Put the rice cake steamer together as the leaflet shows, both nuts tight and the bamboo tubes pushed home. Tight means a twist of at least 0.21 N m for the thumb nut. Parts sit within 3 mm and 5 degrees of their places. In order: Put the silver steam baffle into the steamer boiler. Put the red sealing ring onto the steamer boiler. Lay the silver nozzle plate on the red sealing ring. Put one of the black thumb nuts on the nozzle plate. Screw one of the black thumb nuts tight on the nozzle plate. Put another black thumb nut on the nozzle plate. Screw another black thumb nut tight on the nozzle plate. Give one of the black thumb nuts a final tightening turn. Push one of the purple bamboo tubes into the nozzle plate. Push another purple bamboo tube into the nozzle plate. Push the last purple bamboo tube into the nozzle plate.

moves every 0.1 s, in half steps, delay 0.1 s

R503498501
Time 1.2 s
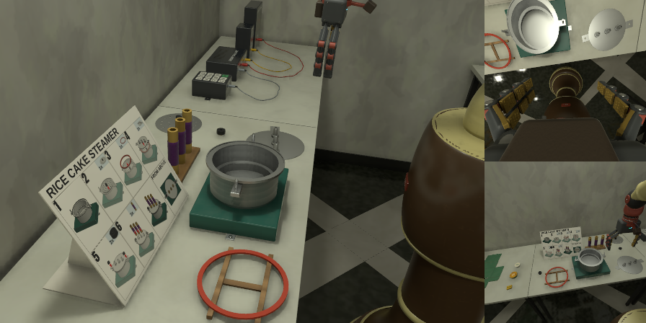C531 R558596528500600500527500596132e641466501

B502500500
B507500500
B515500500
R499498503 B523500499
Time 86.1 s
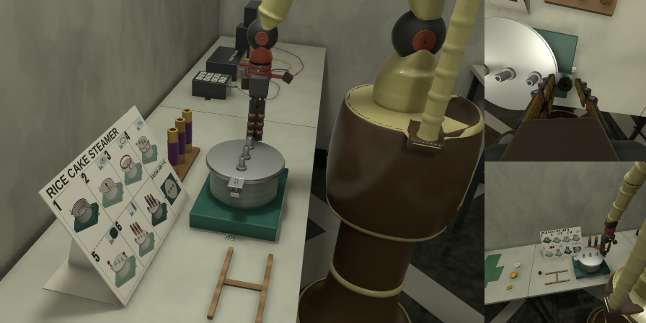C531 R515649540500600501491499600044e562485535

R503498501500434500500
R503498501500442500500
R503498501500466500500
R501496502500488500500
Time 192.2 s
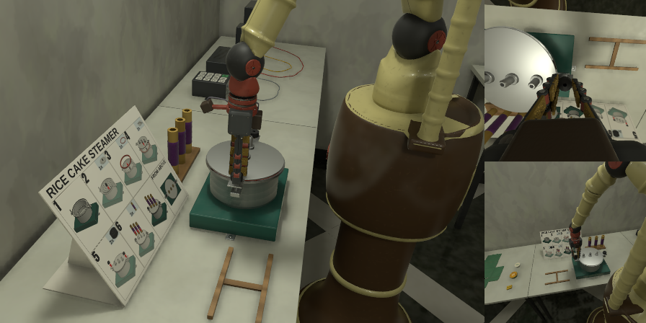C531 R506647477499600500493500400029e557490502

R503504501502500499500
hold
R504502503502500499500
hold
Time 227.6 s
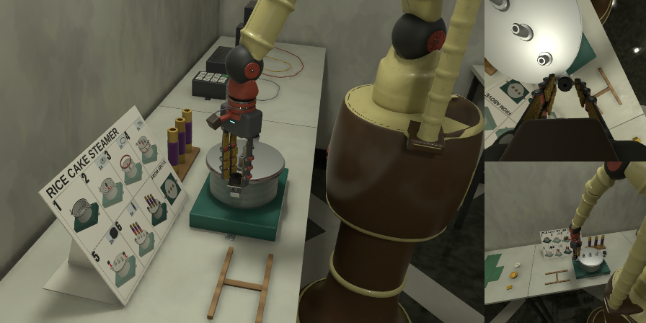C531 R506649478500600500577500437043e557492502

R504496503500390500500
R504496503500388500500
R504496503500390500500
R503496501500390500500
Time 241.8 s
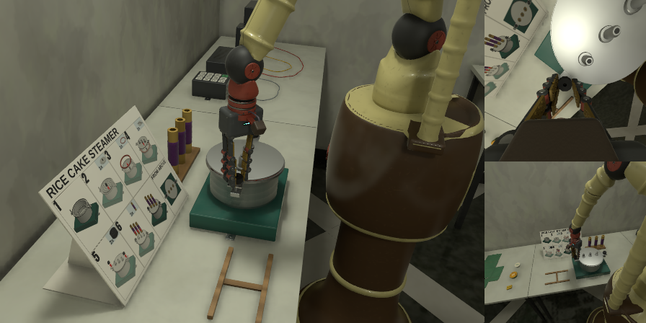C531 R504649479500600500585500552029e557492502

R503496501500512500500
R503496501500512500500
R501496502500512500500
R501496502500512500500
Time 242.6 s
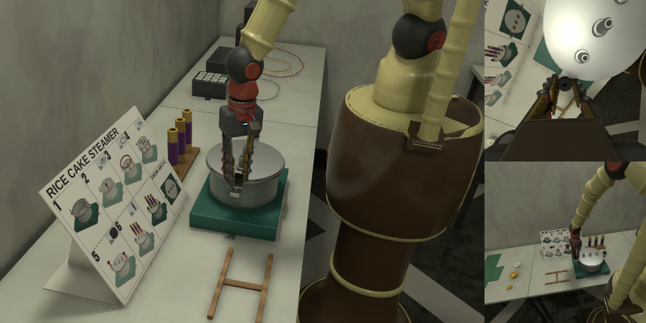C531 R505649479500600500591500541029e557492502

hold
R501496502500504500500
R503496501500524500500
R503496501500550500500
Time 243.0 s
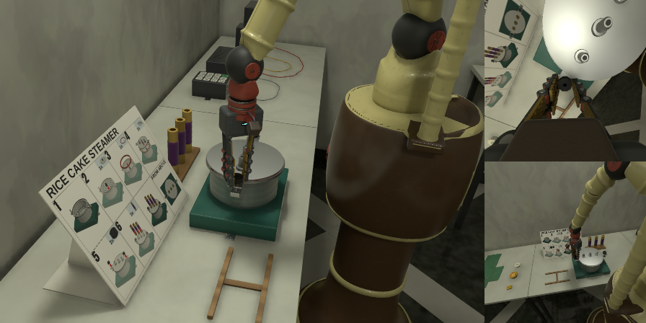C531 R505649479500600500594500535029e557492502

R503496501500564500500
R503496501500566500500
R503496501500568500500
R503496501500568500500
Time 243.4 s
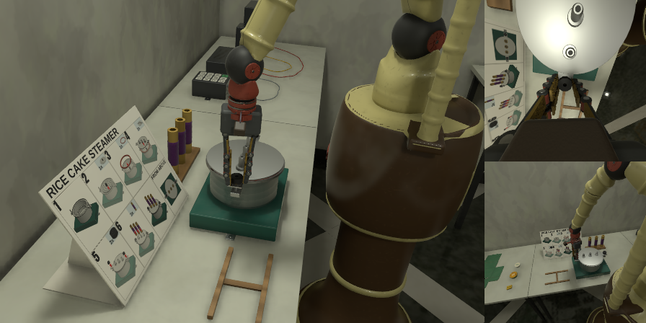C531 R505649479500600500600500491029e557492502

R501496502500568500500
R501496502500568500500
R501496502500564500500
R501496502500544500500
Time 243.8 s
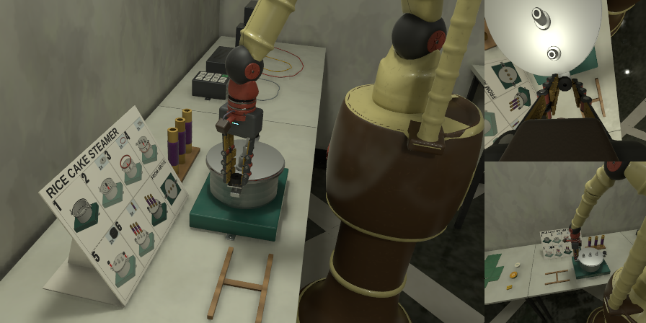C531 R506649478500600500588500452029e557492502

hold
hold
hold
R503496501500500500516
hold
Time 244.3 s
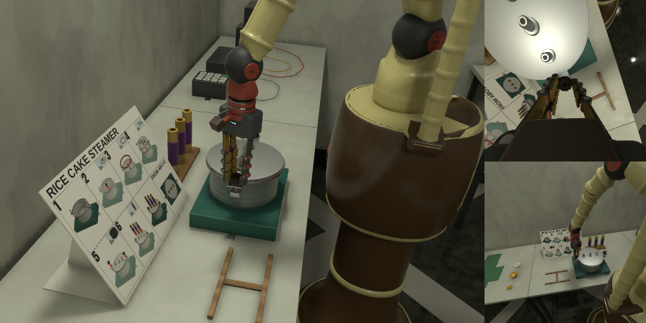C531 R506649478500600500581500441029e557492502

hold
hold
hold
hold
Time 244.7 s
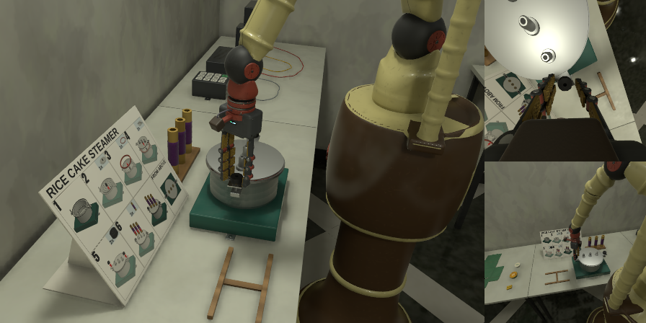C531 R506649478500600500581500441045e557492502

hold
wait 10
R502496504500490500500
R502496504500468500500
R501498502500448500500
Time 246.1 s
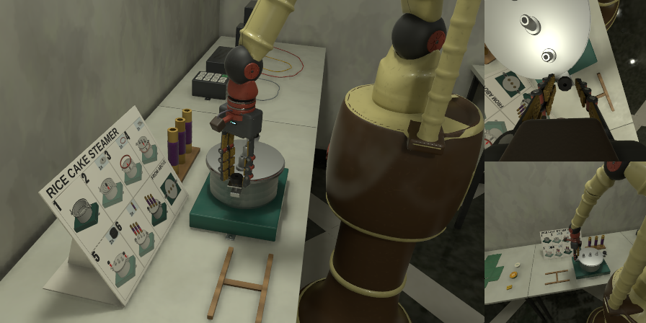C531 R506649478500600500584500445045e557492502

R503498501500440500500
R503496501500440500500
R504496503500440500500
R502496504500442500500
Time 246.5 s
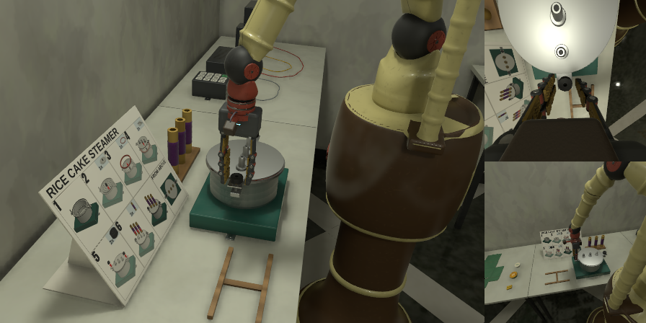C531 R505649479500600501599500483045e557492502

R501496502500442500500
R501496502500442500500
R503498501500440500500
R503498501500440500500
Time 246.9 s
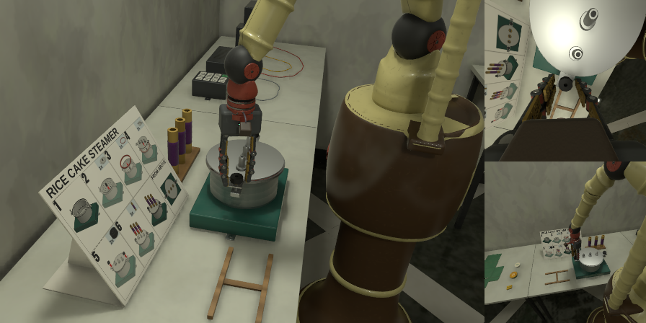C531 R504649479500600501597500525045e557492502

R503496501500440500500
R503496501500442500500
R503496501500442500500
R504496503500442500500
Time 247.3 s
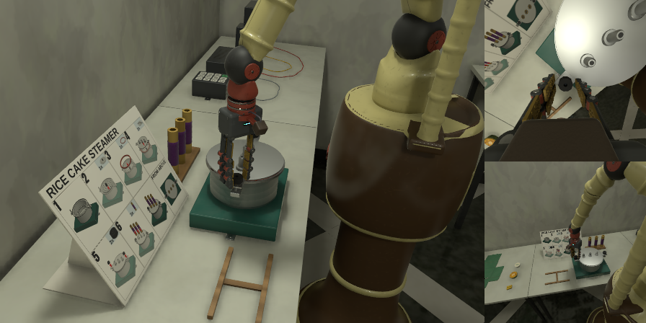C531 R504649479500600501575500566045e557492502

R504496503500440500500
R503496501500440500500
R503498501500442500500
R503498501500442500500
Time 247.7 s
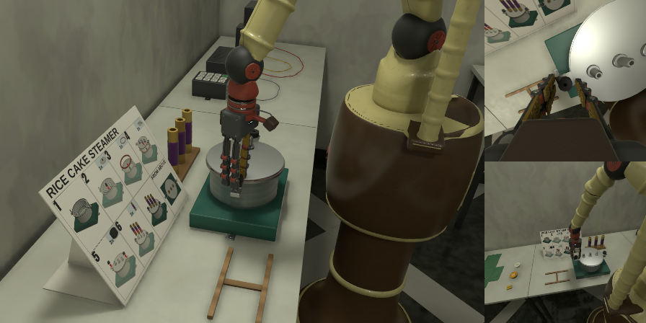C531 R503649479500600501541499591045e557492502

R504498503500440500500
R501496502500440500500
R501496502500442500500
R503496501500442500500
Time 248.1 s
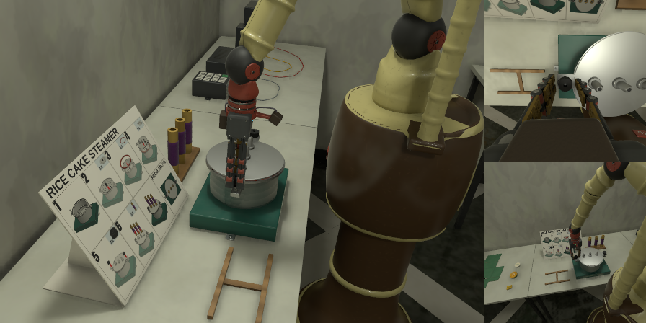C531 R503649479499600501505499600045e557492502

R504496503500442500500
R504496503500440500500
R504496503500440500500
R503496501500440500500
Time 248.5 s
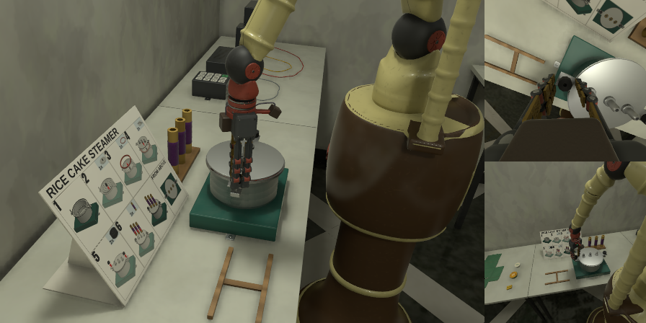C531 R503649478499600500464499593045e557492502

R503496501500442500500
R503498501500442500500
R503498501500442500500
R501498502500452500500
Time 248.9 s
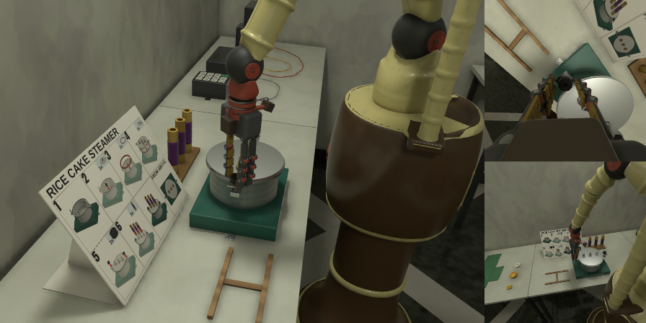C531 R503649477500600500426499567045e557492502

R502496504500474500500
hold
hold
R503496501500500500500
hold
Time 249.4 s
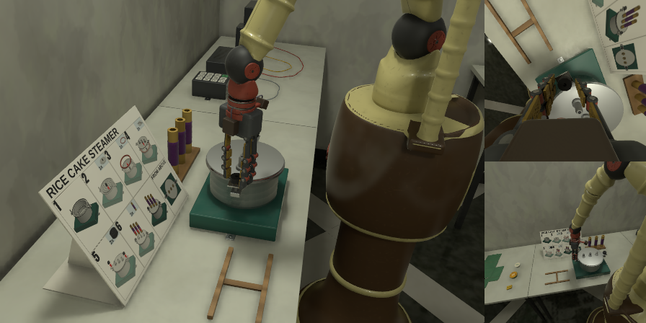C531 R503649478500600500418500558045e557492502

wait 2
R503498501500500500460
R503496501500500500460
R503496501501500502460
hold
R503498501500500500461
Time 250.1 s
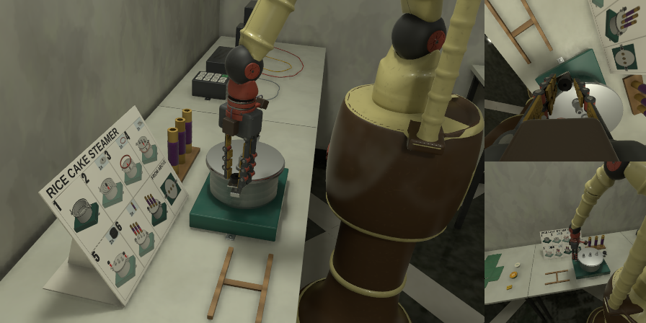C531 R503649477499600501418499558031e557492502

hold
hold
hold
hold
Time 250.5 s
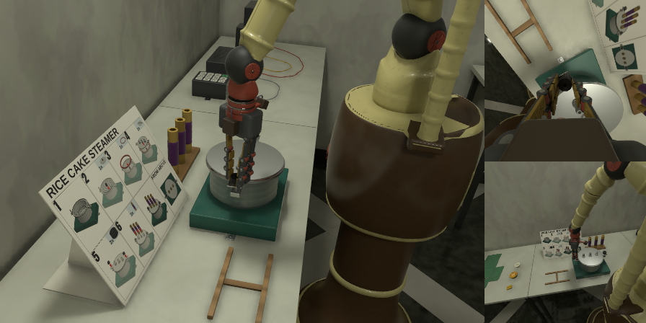C531 R503649477500600501419499558030e557492502

hold
hold
hold
R504496503
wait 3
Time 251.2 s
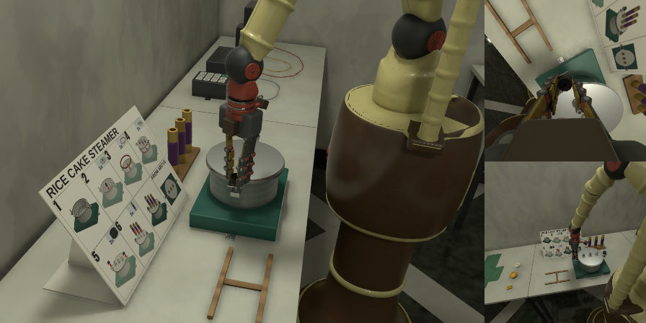C531 R503649477500600501419499558029e557492502

hold
hold
hold
hold
R503496501
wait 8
R503496501500514500500
R503496501500544500500
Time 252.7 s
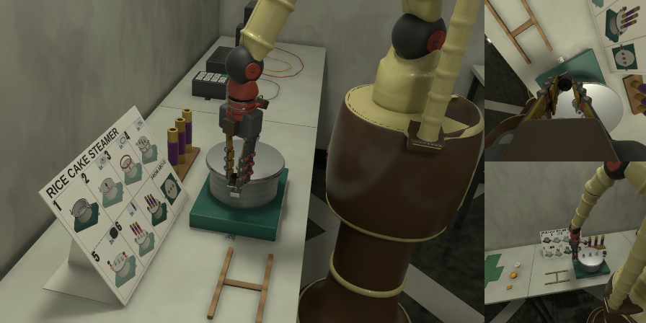C531 R503649477499600501419499558029e557492502

R503496501500570500500
R503496501500498500500
R503496501500466500500
hold
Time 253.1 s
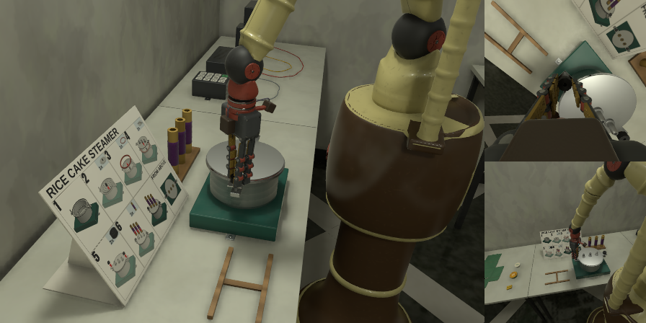C531 R503649478500600501433499574029e557492502

hold
hold
R503496501500500500516
hold
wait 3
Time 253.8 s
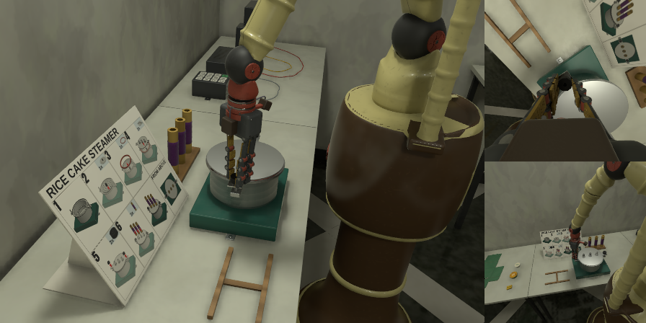C531 R503649478500600501425499567030e557492502

hold
hold
hold
hold
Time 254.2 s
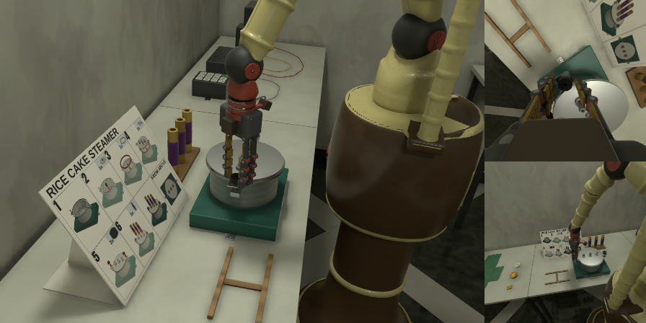C531 R503649478500600501425499567045e557492502

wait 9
R503496501500498500500
hold
R501498502500498500500
hold
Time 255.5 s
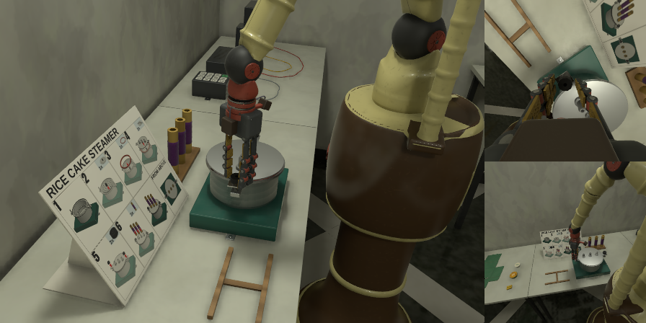C531 R503649478500600501425499566045e557492502

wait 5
R503496501
hold
hold
R503496501500498500460
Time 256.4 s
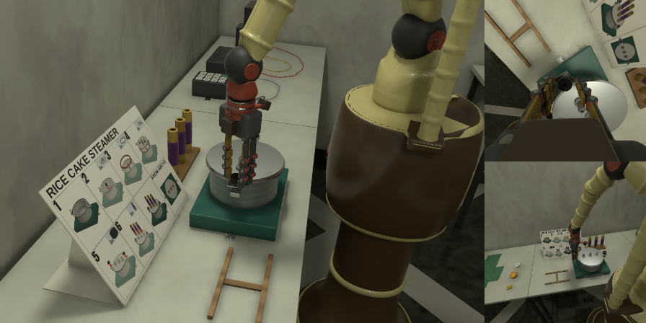C531 R503649478500600501425499566045e556492502

R503496501500498500460
R503496501498500501460
hold
R504496503500500500460
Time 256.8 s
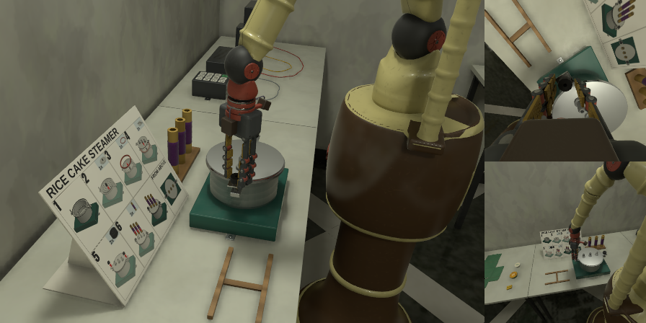C531 R503649477500600500424500565038e557492502

R504498503500500500466
hold
hold
hold
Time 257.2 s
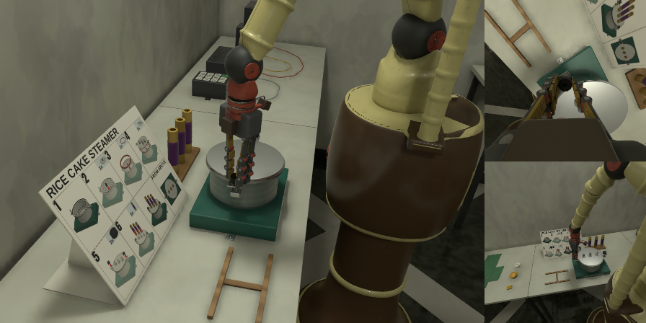C531 R503649477500600500424500565030e557492502

hold
R504496503
hold
hold
R503496501
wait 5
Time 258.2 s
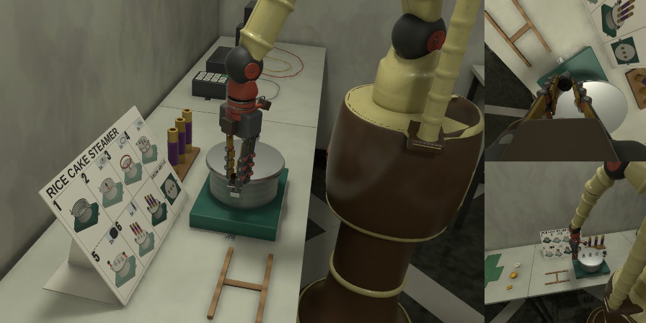C531 R503649477500600500424499565029e557492502

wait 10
R503496501500502500500
R503496501500510500500
R503496501500520500500
R503496501500524500500
R503496501500518500500
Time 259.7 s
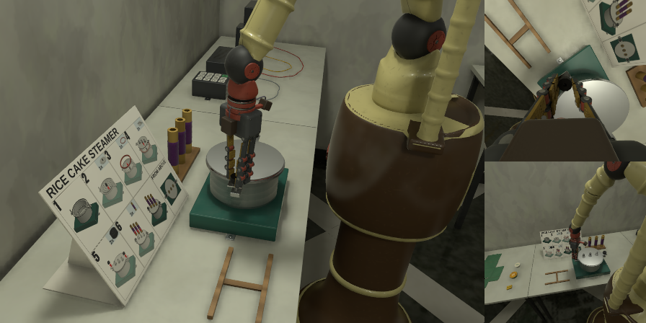C531 R503649478500600501430500571029e557492502

R503496501500498500500
hold
hold
hold
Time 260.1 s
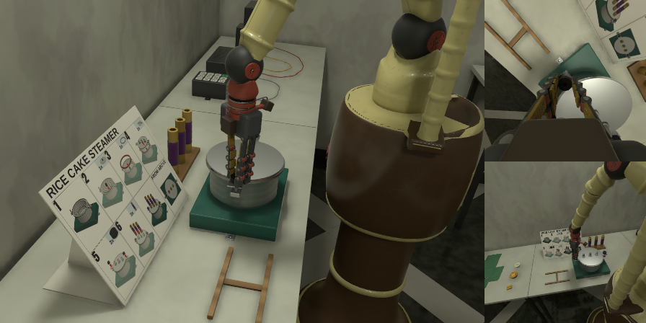C531 R503649478500600501431500572029e557492502

hold
R503496501500498500516
hold
hold
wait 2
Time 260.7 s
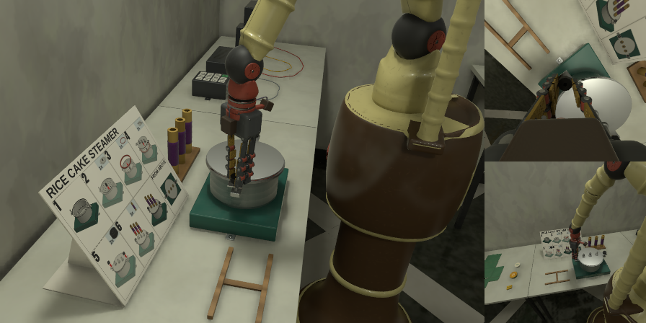C531 R503649478500600501430500572033e557492502

hold
R501498502
hold
hold
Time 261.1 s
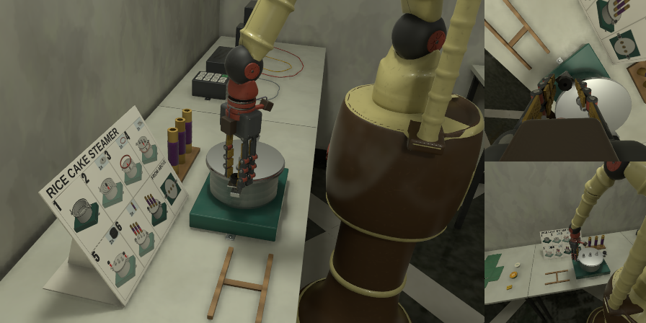C531 R503649478500600501430500571045e557492502

hold
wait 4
R504484503
R504472503
R503454501
